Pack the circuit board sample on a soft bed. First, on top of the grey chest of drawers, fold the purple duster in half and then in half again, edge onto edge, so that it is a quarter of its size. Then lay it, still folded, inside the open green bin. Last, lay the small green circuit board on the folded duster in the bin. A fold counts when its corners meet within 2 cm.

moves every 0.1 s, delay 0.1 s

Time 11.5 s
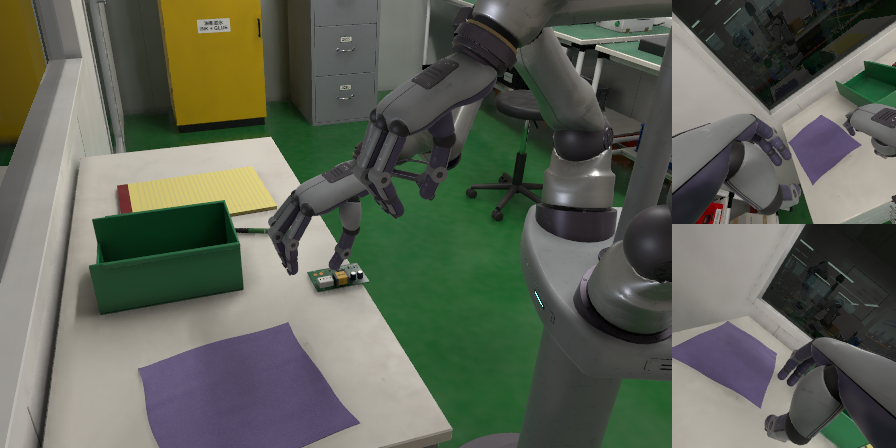C530 R490620425479597491410477462052t516517637i526585638m506586638r485586634 L519574393501600499593500536037t517475637i525422638m506421637r486421634

R495508487
R498503494500500501500
hold
hold
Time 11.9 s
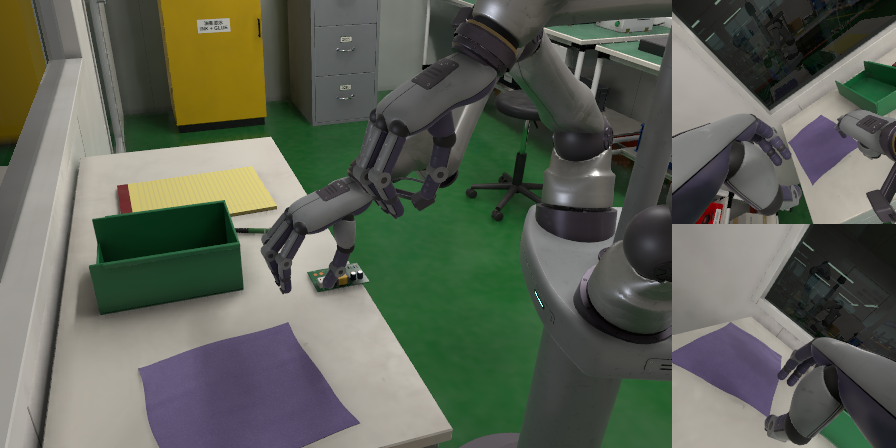C530 R488622421478597491411476462052t516517637i526585638m505586638r485586634 L519574393501600499593500536038t517476637i525422638m505421637r486421634

hold
R493504498
R482510494
R473516490
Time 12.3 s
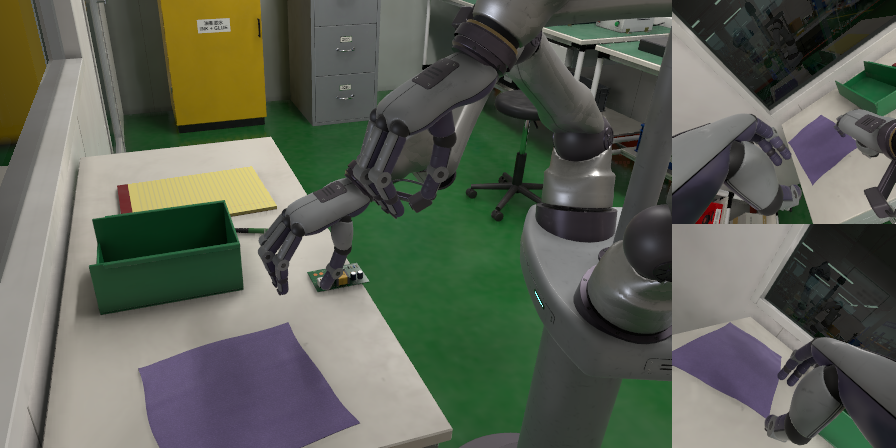C530 R486623421478597491411476462052t516517637i526585638m506586638r485586634 L519574393501600499593500536038t517476637i525422638m506421637r486421634

R469518488
R470521488
R474523490
R482523493
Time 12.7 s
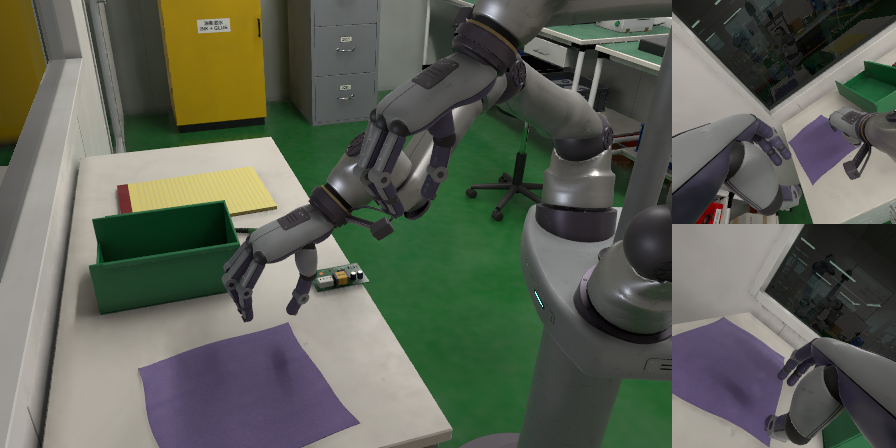C530 R474632416478597491411476462052t516517637i526586638m505586638r485586634 L519574393501600499593500536038t517476637i525422638m505421637r486421634

R492521497
R497514499
R499508500
R500506500
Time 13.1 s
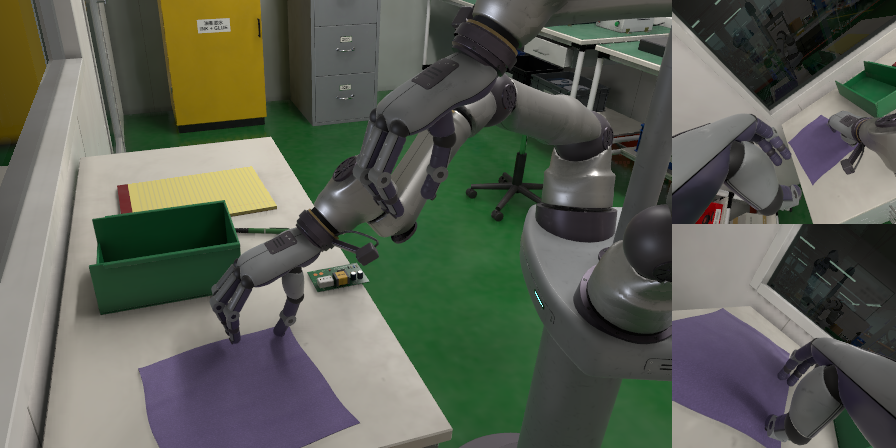C530 R471639415478597491411476462051t516518636i526586638m506586638r485586634 L519574393501600499593500536038t517476637i525422638m505421637r486421634

hold
hold
R499505500t501498501
R499504499
Rt501497501
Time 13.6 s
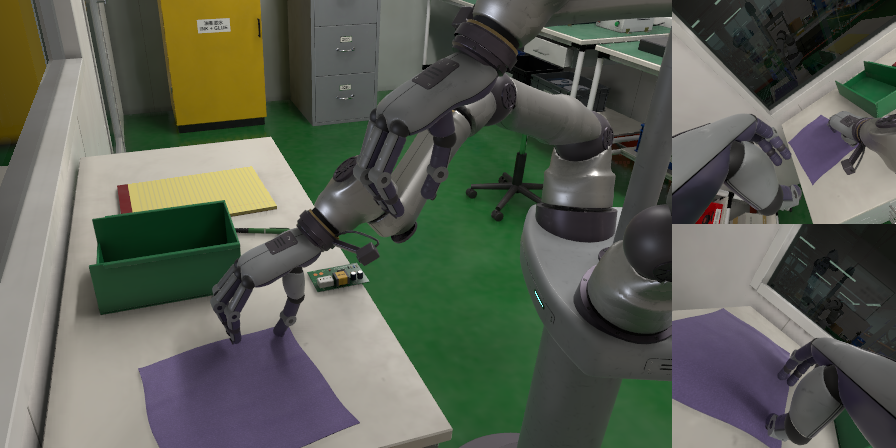C530 R471639415478597491411476462050t516519636i526586638m505586638r485586634 L519574393501600499593500536038t517476637i525422638m505421637r486421634

hold
hold
R501505500t501497501
R508504503500502500500
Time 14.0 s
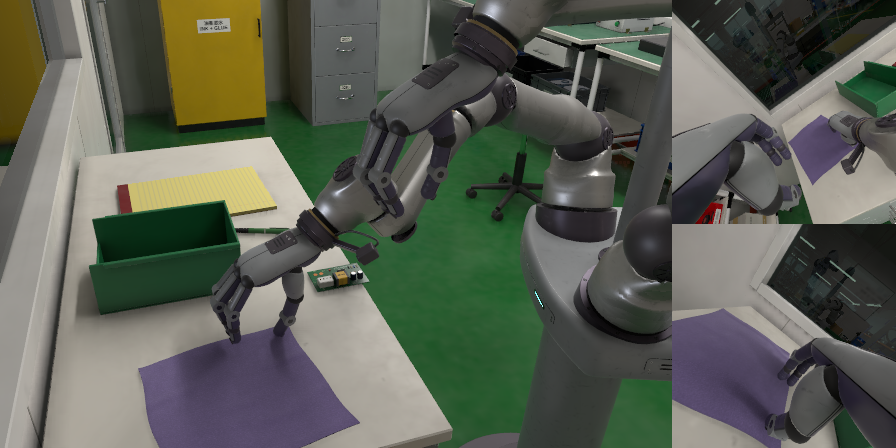C530 R471639415478597491411476462051t516519637i526586638m506586638r485586634 L519574393501600499593500536038t517476637i525422638m505421637r486421634

R516505506500504500500t501496501
R524505509500507500500t500494500
R530507511500508500500t500493500
R535508513500509500500t500491500
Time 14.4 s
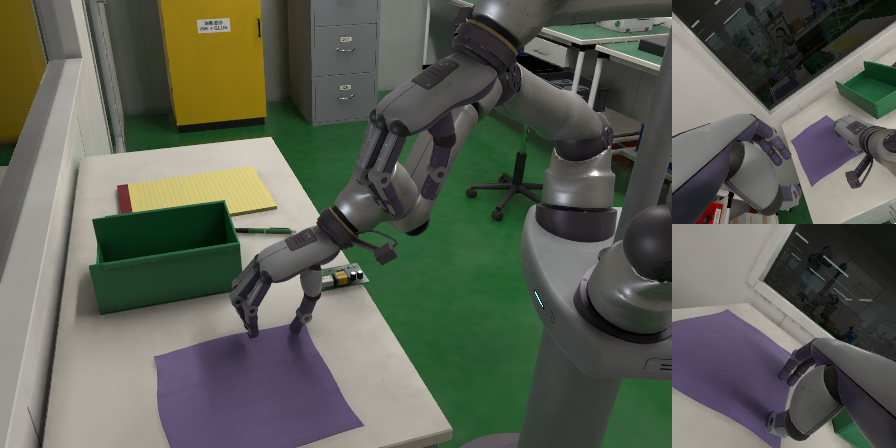C530 R479639418477597492408476469048t517521637i526586638m506586638r485586634 L519574393501600500593499536038t517476637i525422638m505421637r486421634

R537509514500510500500
R537510514501509500500t499488501
R533511513501509499500t499487501
R527511511501507499500t499485501
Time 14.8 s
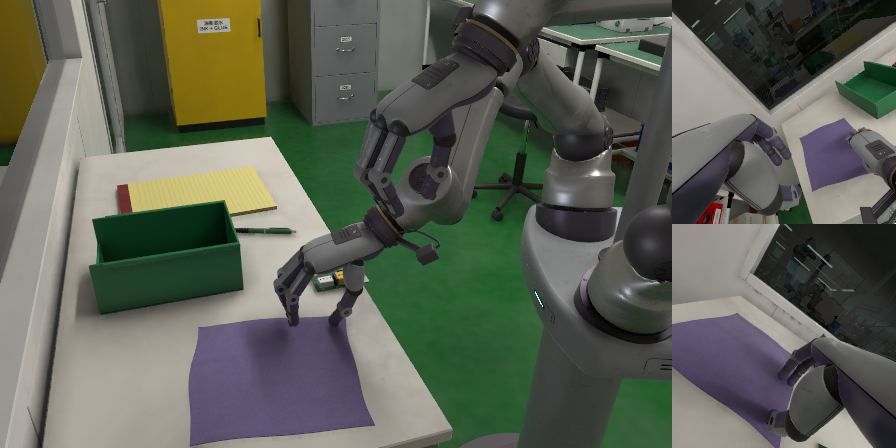C530 R493639424475597495405475482046t517523636i526586638m506586638r485586634 L519574393501600500593499536038t517476637i525422638m506421637r486421634

R520511508501505499500t499484501
R512511505t498482501
Rt498481501
Rt498480501
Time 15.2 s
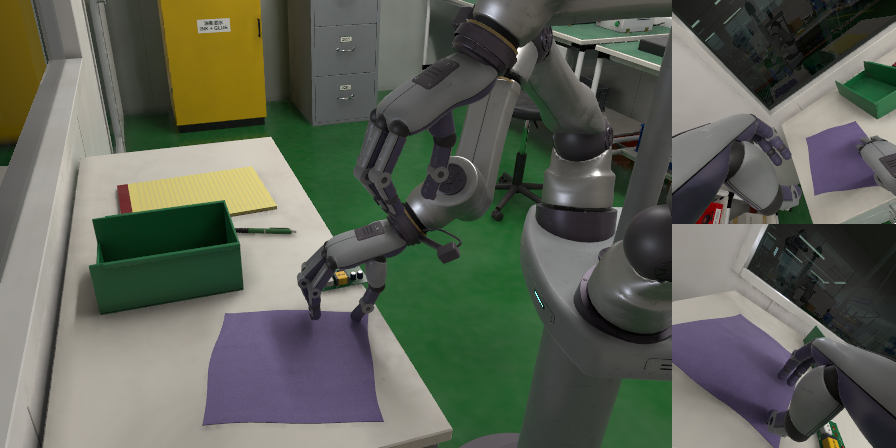C530 R500639426476597496404476488046t518523636i526586638m505586638r485586634 L519574393501600500593499536038t517476637i525422638m506421637r486421634

Rt497480501
Rt497480500
Rt497480500
Rt497480500
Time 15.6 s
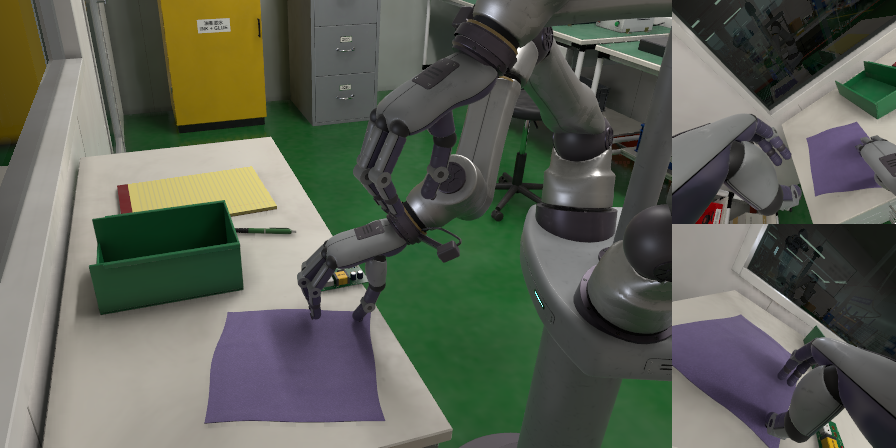C530 R500639426477597496404476488050t517519637i526586638m505586638r485586634 L519574393501600499593500536038t517476637i525422638m506421637r486421634

Rt498481500
Rt499492501i500497500m500497500r500497500 L499502500
R502510501501500500500t500501501i499494500m500495500r500495500 L496509498500503500500
R502506501501500498500t500502500m500495500r500495500 L493517496500506500500
R500502501501501497500t500503500i500496500m500495500r500496500 L490526494501507500500
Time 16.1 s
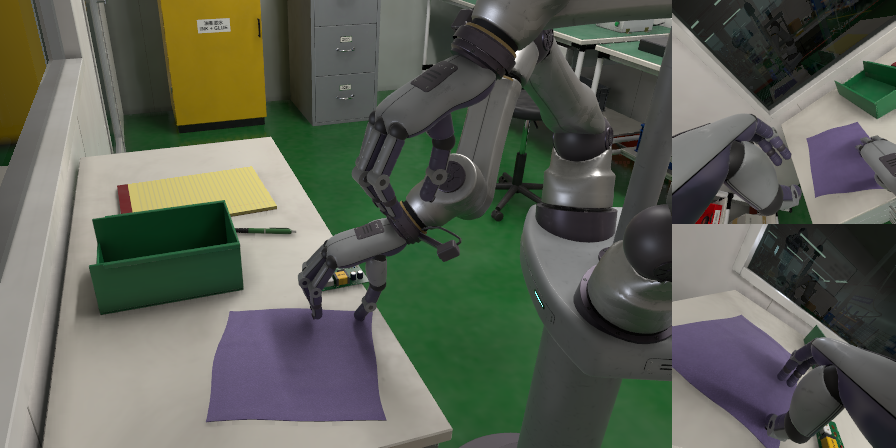C530 R500639426478597496403477488047t517519637i525583638m505583638r485584634 L518576393501600499594500535038t517476637i525422638m505421637r486421634

R499496501501501496500t500503500m500497500 L488531494501509501500
R499490500501501495500t500506499i500495499r501493500 L486536492501511501500
R499485500500501494500t500501500i500499500r500499500 L484541491500513501500
R499485500500501494500t499501500 L483543491500513501500
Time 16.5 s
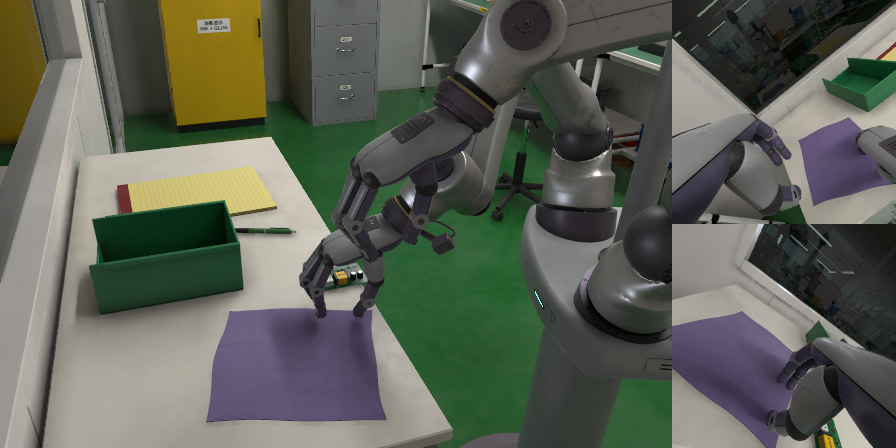C530 R500637426484599497402484489038t517524637i525578638m505579638r486579634 L513589390500600501598499521038t517476637i525422638m506421637r486421634

R498484501500501493500 L483544491501513501500
R498486502501501493500i500501500 L483543491501513501500
R498487502501501494500 L483542491500513500500
R498488502500500495500 L486536492500509500500
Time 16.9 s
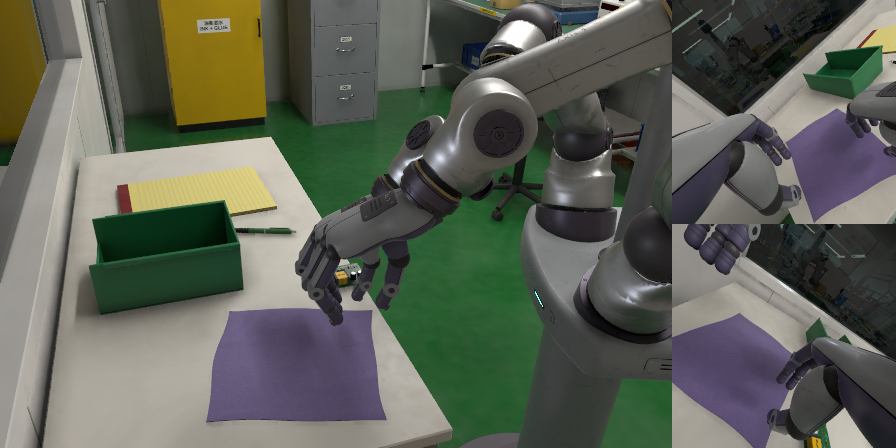C530 R500630427496600497401495491037t516525637i525578638m505579638r486579634 L505610386500600502600500499038t517476637i525422638m505421637r486421634

R497490504500500497500 L488532493500506501500
R498492504 L490526494
R498494503 L492520495500501500500
L496510498
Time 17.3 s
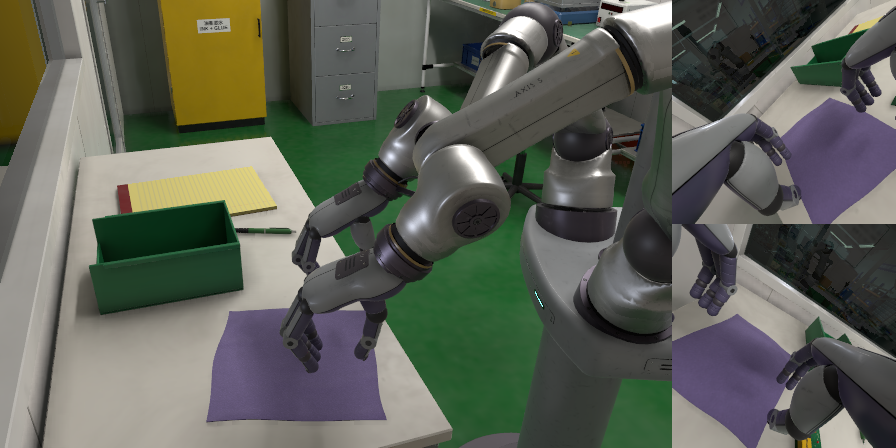C530 R499627428499600497400499491037t516525637i525578638m505579638r486579634 L500622383499600503600501491038t517476637i525422638m506421637r486421634

hold
hold
R500500500500500499500 L500500500
hold
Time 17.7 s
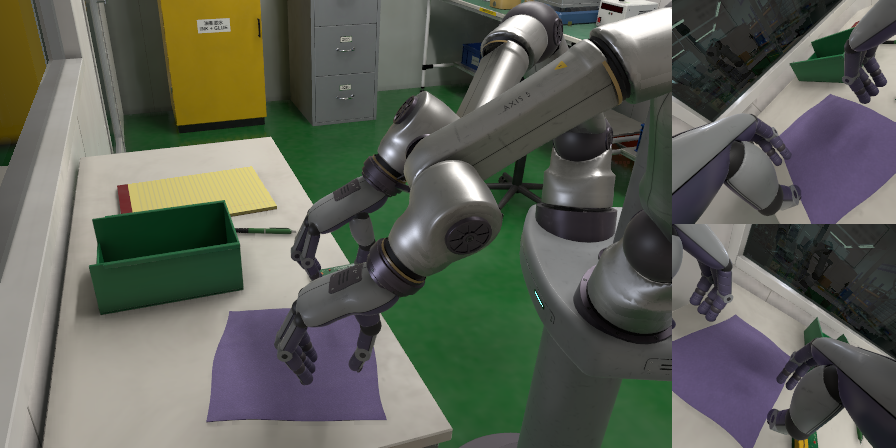C530 R499626429499600497400499491037t516525637i525578638m505579638r486579634 L499625383500600503600501491038t517476637i525422638m505421637r486421634

hold
R499501499 L499501500
R494507498 L495507499
R487515498 L491514499
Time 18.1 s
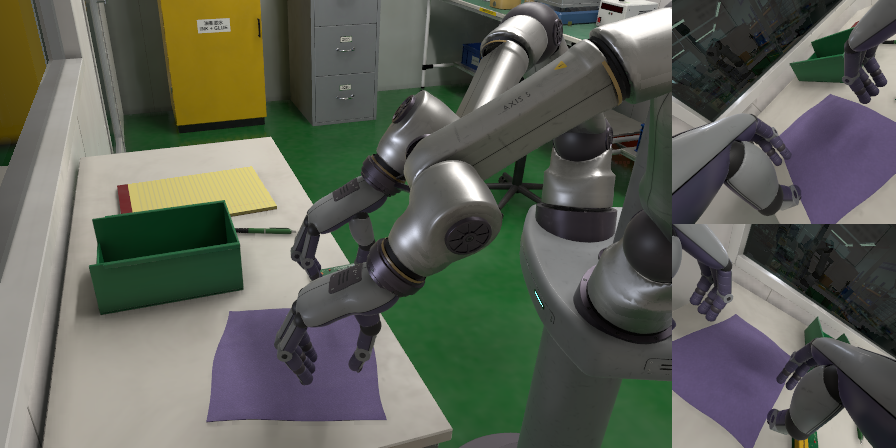C530 R499626429500600497400500491037t516525637i525578638m505579638r486579634 L499625383500600503600501491038t517476637i525422638m505421637r486421634

R483520497 L488520499
R482522497 L486522499
R483521497 L487521499
R486519497 L489518500
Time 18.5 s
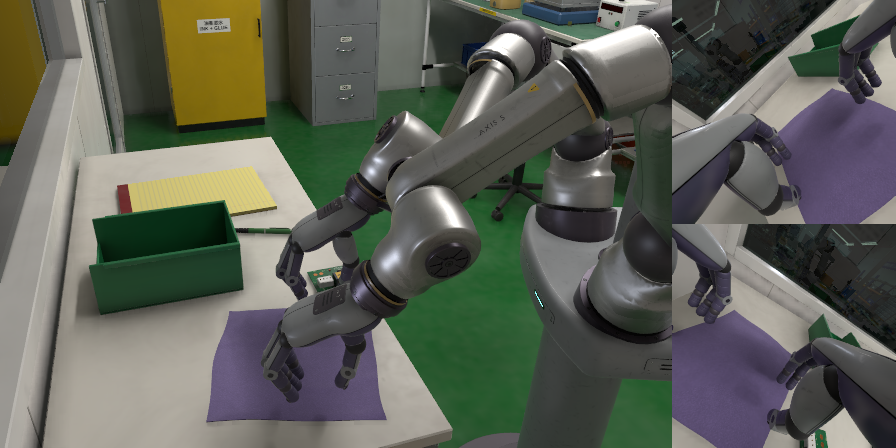C530 R492634428500600497400500491037t516525637i525578638m506579638r486579634 L494633383500600503600500491038t517476637i525422638m505421637r486421634

R489516498 L491514500
R492512499 L493511501
R495508499 L496507501
R497505500 L498504500
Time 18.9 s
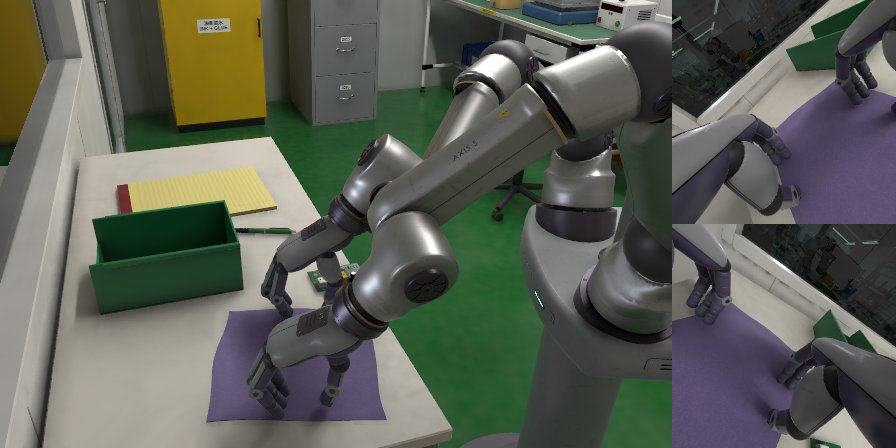C530 R487641427500600497400500491037t516525637i525578638m505578638r486579634 L490639383500600503600500491038t517476637i525422638m505421637r486421634

R499505500 L499503500
Rm500502501 L498503500
Rt501500500 L498503500
L499503500
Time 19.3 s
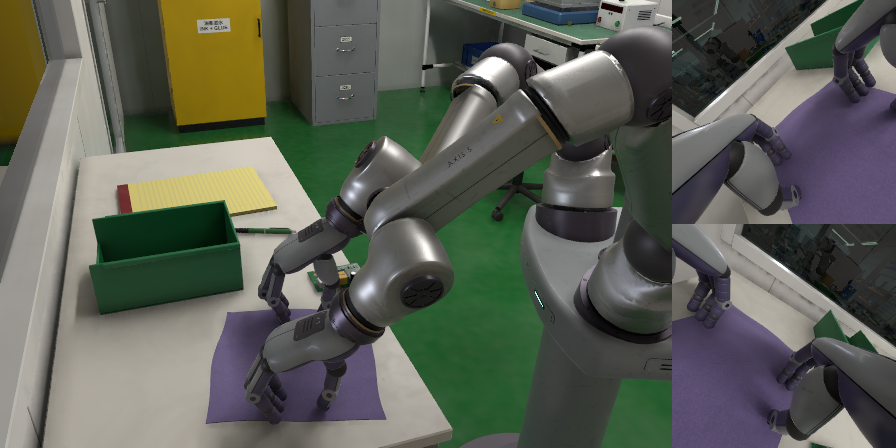C530 R486641427500600497400500491037t516524637i525578638m505577637r486579634 L489641383500600503600501491038t517476637i525422638m505421637r486421634

Rm500503501 L499504501
hold
hold
Rm500503501 Lm500500501
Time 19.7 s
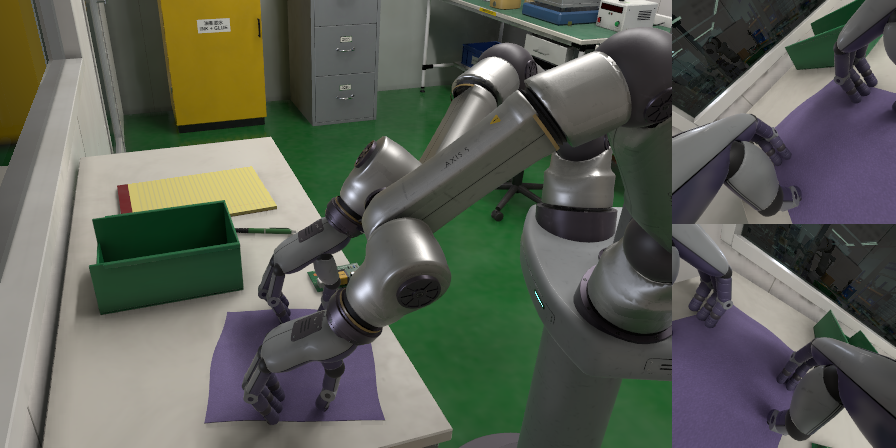C530 R486641427500600497400499491038t516524637i525578638m506578637r486579634 L488641383500600502600500491039t517477637i525422638m505422638r486421634

Lt500498500
Rm500504502
Rt501501501
R500506501
L501504501500500499500
R500506501
Rt501505500i500497500m500498501r500496500 Lt500496499i500501500m500503500r500503500
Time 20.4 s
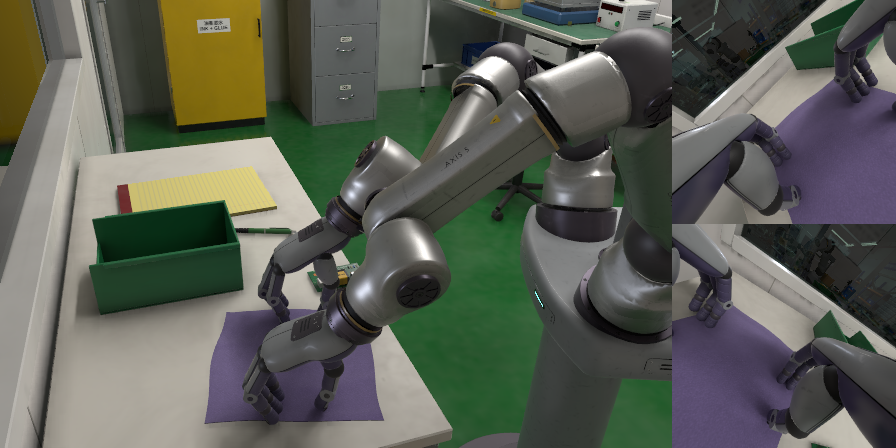C530 R486641427500600497400499491037t516524637i525578638m506579638r486579634 L488641383500600502600500491037t517476637i525422638m506422638r486421634

Rt500507499i500495500m500495500r501494500 Lt500495500i500504500m500505500r500505500
Rt500507500i500495500m500494500 Lr500505500
R501505500t500506500i500495500m500494500r501494500 L501505500t500497500i500504500m500504500r500505500
R501505500t500504500i500495500m500495500r501494500 Lt500496500i500504500m500504500r500505500
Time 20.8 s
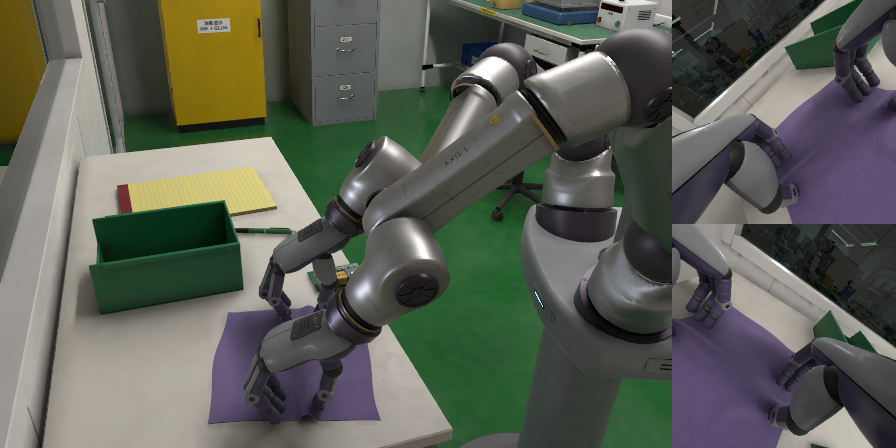C530 R486641427499600497400499491026t517531637i524573638m505573638r486573634 L488641383500600502600500491029t517472637i525425638m505427637r486426634

Rt500505500i500495500m500495500r501494500 Lt500496500m500504500r500505500
R500506501t500505500i500495500m500495500r501494500 L500504501t500496500i500504500m500504500r500505500
Rt500505500i500495500m500495500r501494500 Lt500496500i500504500m500504501r500505500
Rt500506500i500495500m500495500r501494500 Lt500496500r500505500
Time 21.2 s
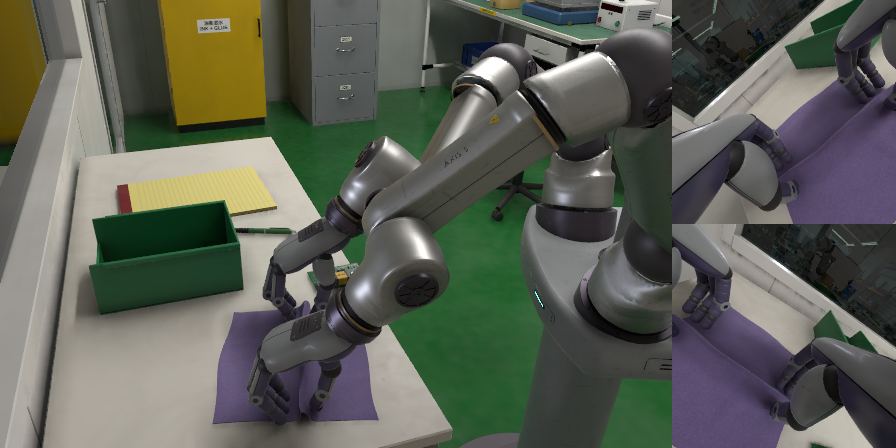C530 R486641426500600497400499491015t517536637i524567638m505567638r487566634 L488641383500600502600500491021t516468637i524429638m505432637r487432634

Rt500506500i500495500m500496500r501494500 Lt500496500i500504500m500504500r500505500
Rt500506500i499495500m500496501r501494500 L501505501t500496500i500504500m500504500r500505500
Rt500506500i499495500m500496501r501494500 Lt500495500m500504500r500505500
Rt500506500i499494500m500496501r501494500 Li500504500m500504501r500505500
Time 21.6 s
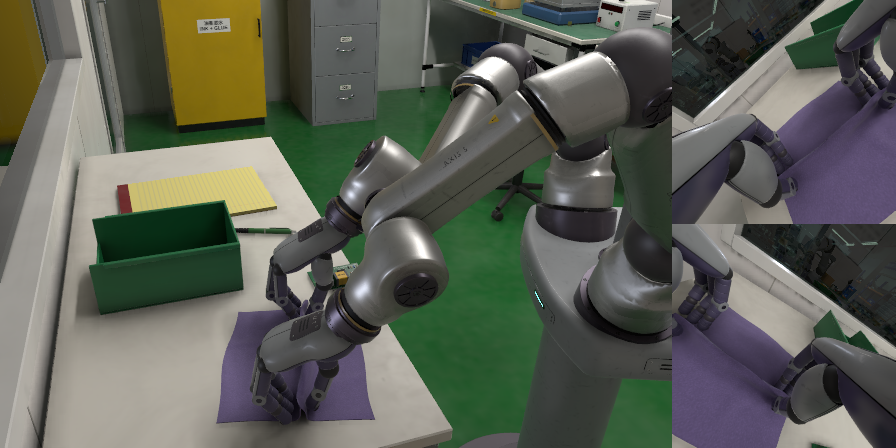C530 R486641427500600497400499491002t517542637i523561638m505561638r488558634 L488641383500600502600500491013t516465637i524434638m506437637r487438634

Rt500506499i499494499m500495500 Lt500495500i500504501m500504501r500505500
Rt500503499i499493499m500495500 L500504500t500494500m500504501r500505500
R501506501i500495499m500494500 Lt500494500i500505500m500504501r500506500
Rt501519494i499489496m500496498 Lt500494500i499506500m500504501
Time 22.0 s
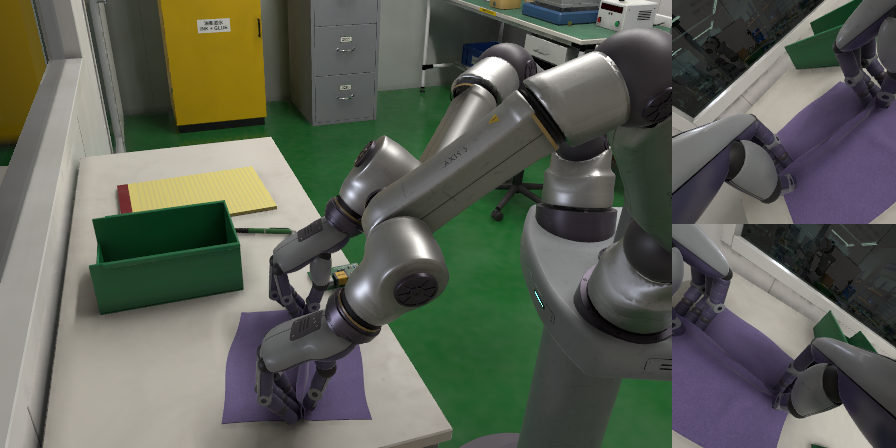C530 R486641426499600497400499491000t517543638i523559639m505557638r488553634 L488641383500600502600500491004t516460637i523438638m506442637r488443634

Rt504535485i498481491m500492495 Lt500494499i499506499m500505500
Rt506547475i498474486m500489492 Lt500492499i499507499m500500499
Ri498473487 Lt501488496i499507497m500503498
Rt506544476 Lt503473489i499516494m500508496
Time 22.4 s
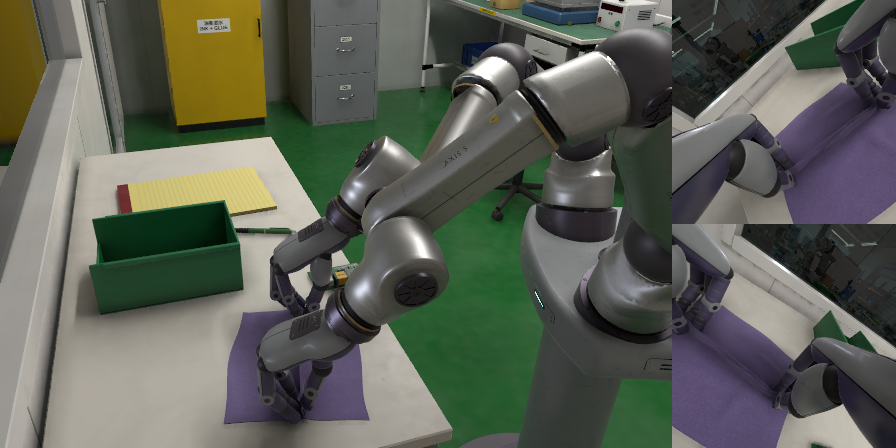C530 R486641426499600497400499491000t516544638i523558639m506556638r488553634 L488641383500600502600500491000t516459638i523443639m505445638r488448634

Lt505460479i498524488m500513493
Lt506457477i498527487m500514493
hold
hold
R500506501
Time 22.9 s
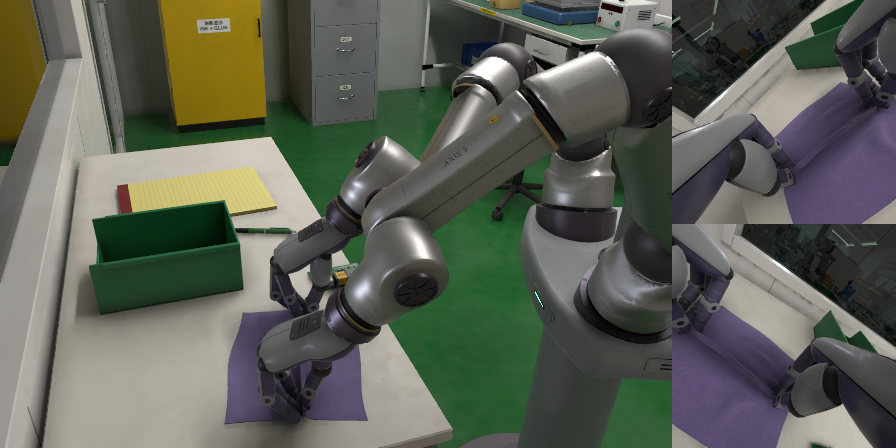C530 R486641426499600497400499491000t516545638i523557639m505556638r488553634 L488641383500600502600500491000t517456637i523443639m505446638r488448634

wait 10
R503494501 L504492500
R505480502 L506479500501500500500
R507466501 L507466500
R509460500 L509461500
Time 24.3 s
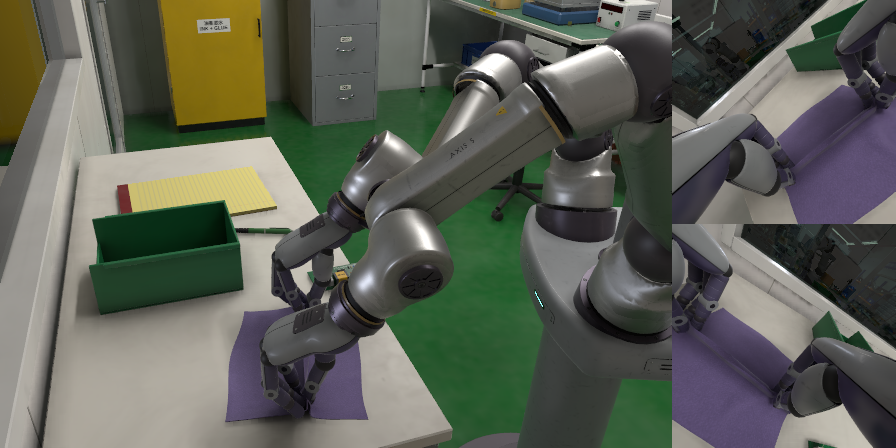C530 R487637427500600497400500491000t516545638i523557639m505557638r488553634 L489637383500600503600500491000t517456637i523443639m506446638r488448634

R515459500 L514458501
R520459501 L520459501
R529465502 L529465501
R537472502 L537473501
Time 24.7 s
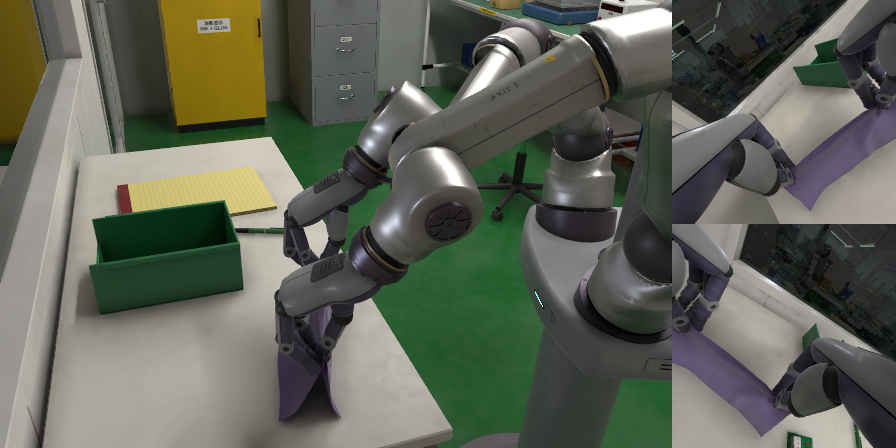C530 R493620427500600497400499491000t516545638i523557639m505557638r488553634 L495619383499600503600501491000t517456637i523443639m505446638r488448634

R542482502 L542482501
R545490502 L545490501
R543497502 L543497501
R539501502 L539502500
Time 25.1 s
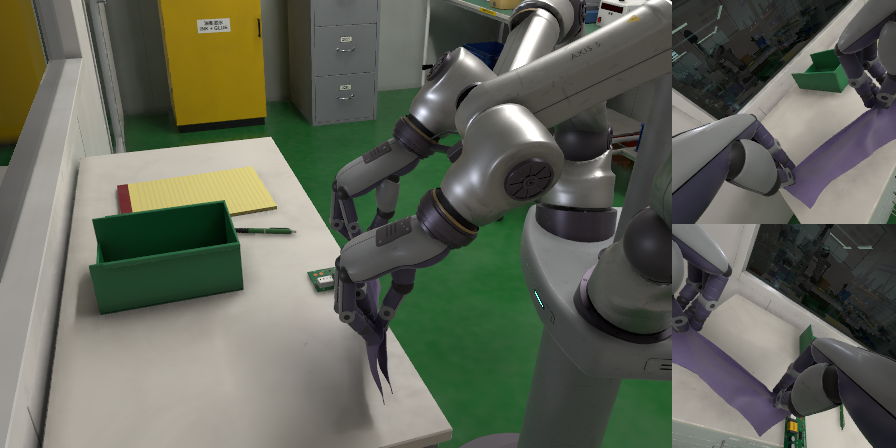C530 R513611427499600497400499491000t516545638i523557639m506557638r488553634 L515611384499600503600501491000t517456637i523443639m506446638r488448634

R532504502 L532504500
R523504502 L524504500
R505507501 L505507500
R488511500 L488511499
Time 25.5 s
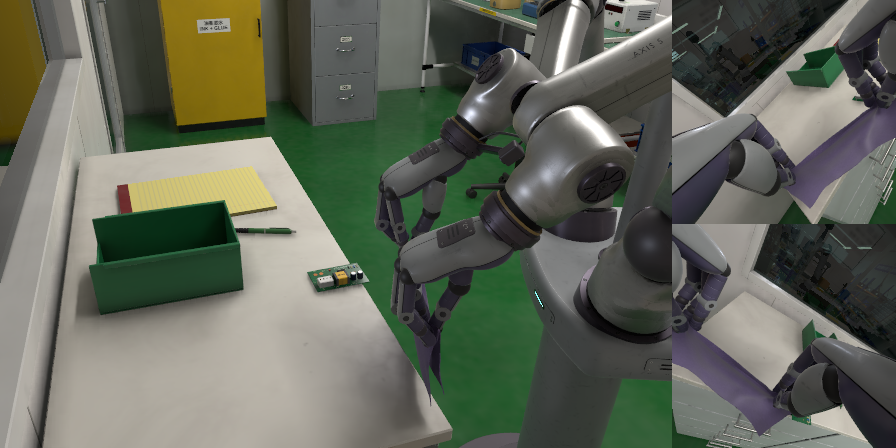C530 R525612427500600497400499491000t516545638i523557639m506557638r488553634 L527612384499600503600501491000t517456637i523443639m506446638r488448634

R475514499 L475514499
R469514499 L469514499
R464515499 L465514499
R463514499 L464514499
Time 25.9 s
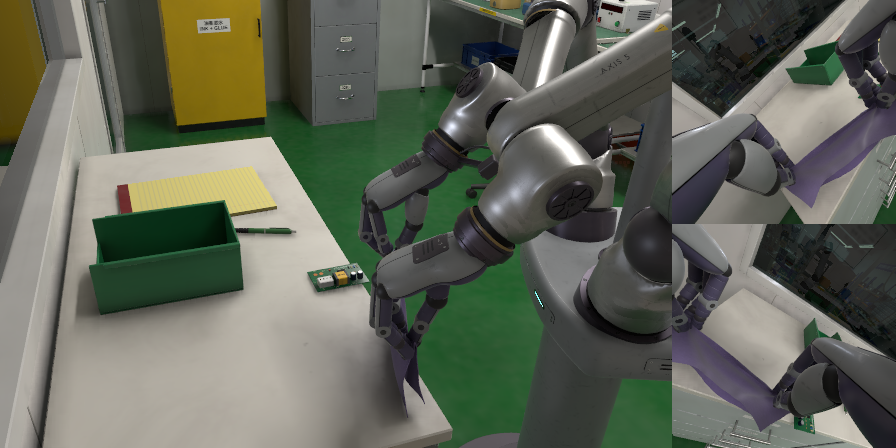C530 R517617427500600497400500491000t516545638i523558639m505557638r488553634 L519617384500600503600500491000t517456637i523443639m506446638r488448634

R462514498 L464514498
R462515498 L464516498
R464519499 L466519499
R468523499 L469522499
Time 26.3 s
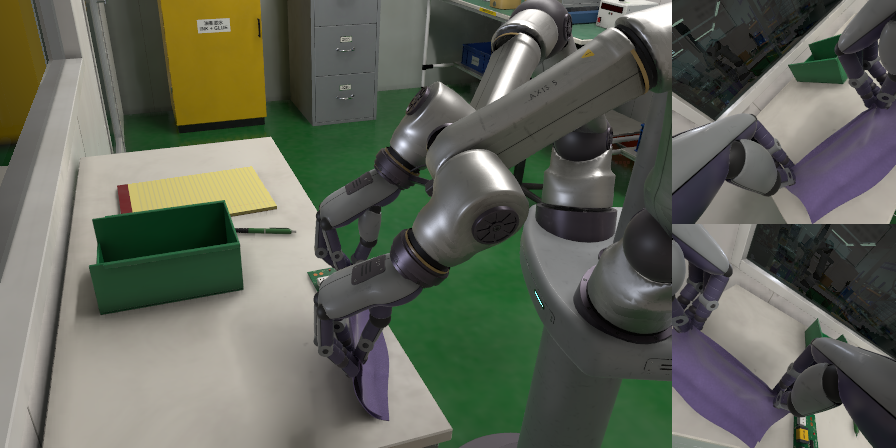C530 R499624427501600498400500491000t516545638i523558639m506557638r488553634 L501624383500600503600500491000t517456637i523443639m506446638r488448634

R473526499 L475525499
R478527499 L480527499
R485523500 L486523500
R490518499 L491518500
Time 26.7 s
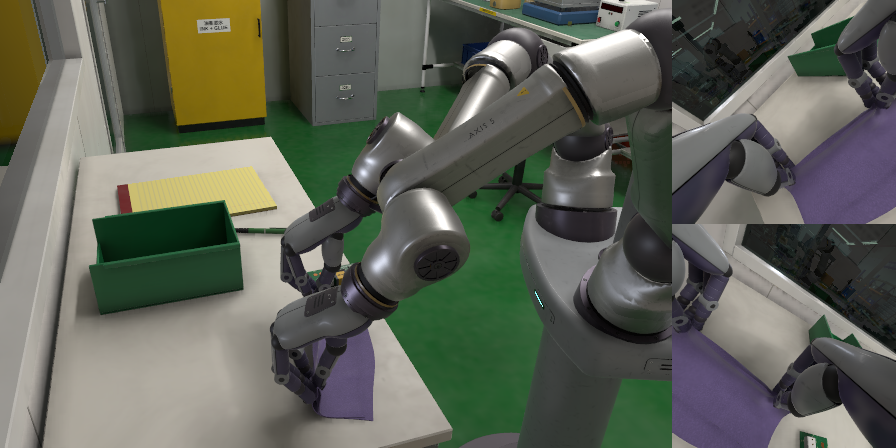C530 R489635427501600498400500491000t516545637i523558639m505557638r488553634 L491635383500600503600500491000t517456637i523443639m505446638r488448634

R494510500 L496510500
hold
L500500500
hold
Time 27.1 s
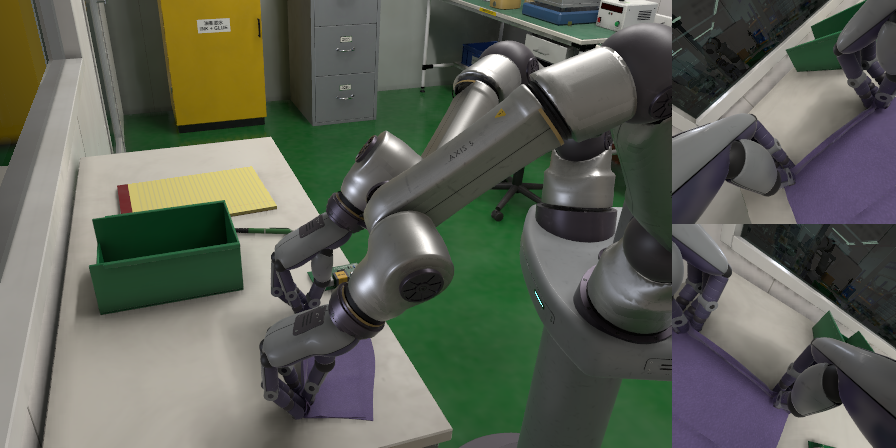C530 R487639427500600497400500491000t516545637i523558639m506557638r488553634 L489639383500600503600500491000t517456637i523443639m505446638r488448634

hold
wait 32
R504493500 L504492500
R508484500 L508484500
R512478501 L512478500
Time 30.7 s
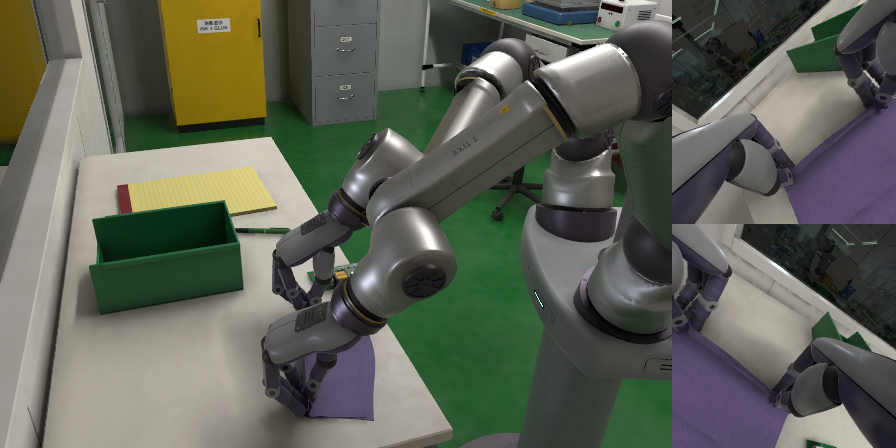C530 R488637427500600497400500491000t516545637i523558639m506557638r488553634 L490637383500600503600501491000t517456637i523443639m505446638r488448634

R515477501 L515477500
R519476501 L519476501
R521478501 L521478500
R523482502 L523482501
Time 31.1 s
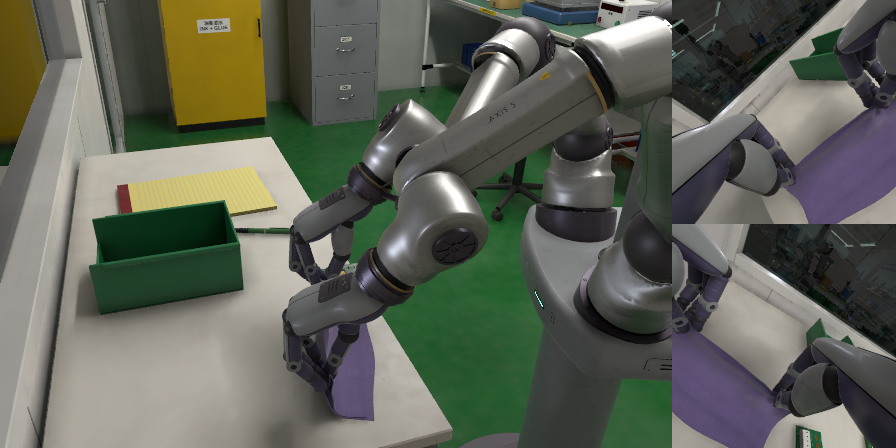C530 R495627427500600497400500491000t516545637i523558639m505557638r488553634 L497627383500600503600501491000t517456637i523443639m506446638r488448634

R524486501 L523486501
R521492501 L520492501
R517496501 L517496500
R509499501 L509499499
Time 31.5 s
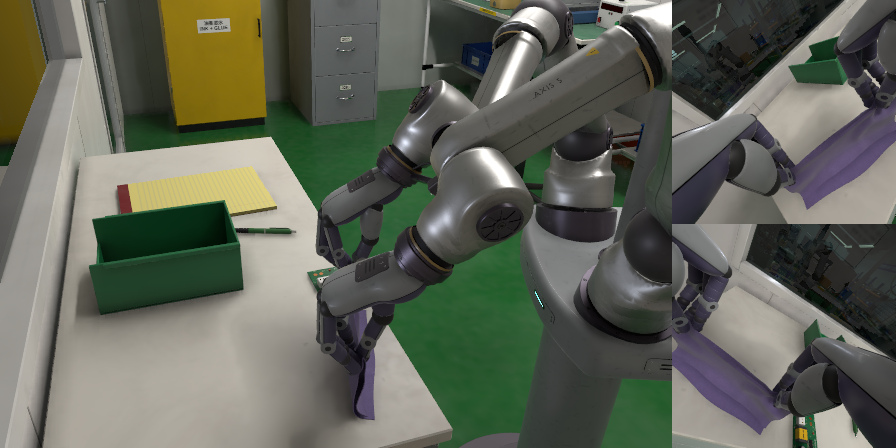C530 R504622427500600497400499491000t516546637i523558639m506557638r488553634 L506622383499600503600501491000t517456637i523443639m505446638r488448634

hold
L500500500
hold
hold
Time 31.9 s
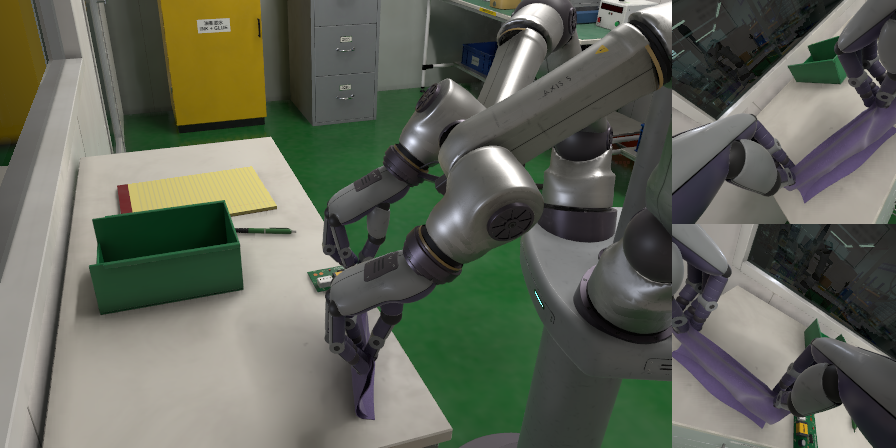C530 R506621427500600497400500491000t516546637i523558639m506557638r488553634 L508621383500600503600500491000t517456637i523443639m506446638r488448634

hold
hold
R502494500 L502495500
R503490501 L504490500
R503492501 L503491500
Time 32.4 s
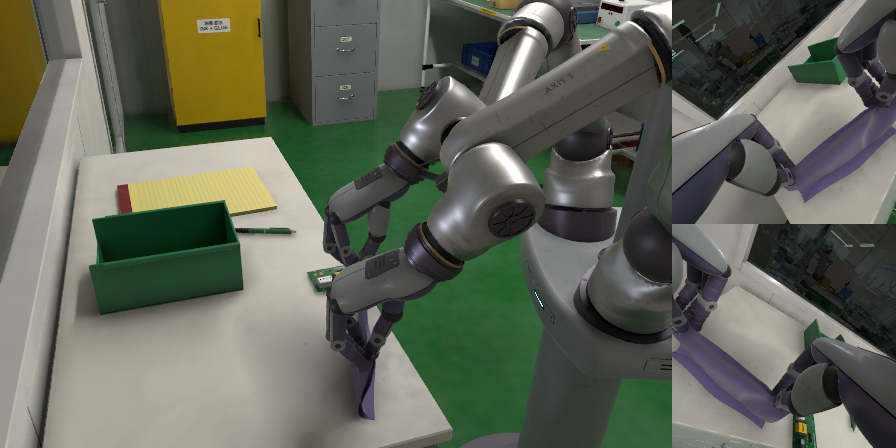C530 R506620427500600497400500491000t516546637i523558639m506557638r488553634 L509620383500600503600500491000t517456637i523443639m505446638r488448634

hold
hold
R500500500
hold
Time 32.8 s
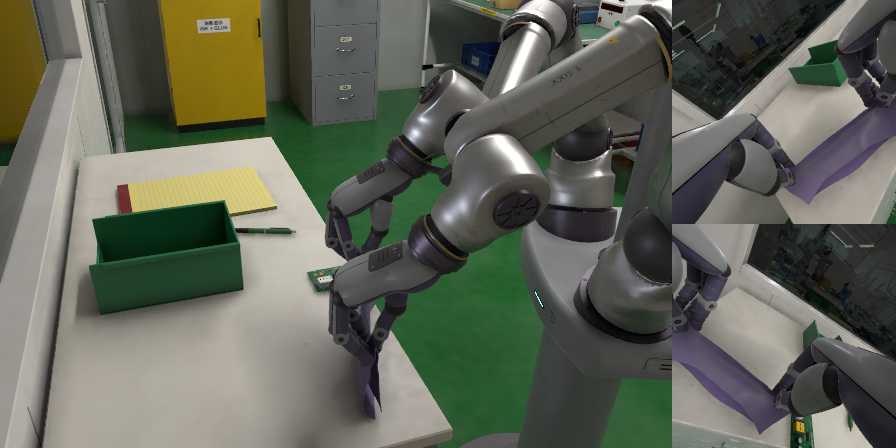C530 R507619427500600497400500491000t516546637i523558639m505557638r488553634 L509618383500600503600500491000t517456637i523443639m505446638r488448634

hold
hold
hold
hold
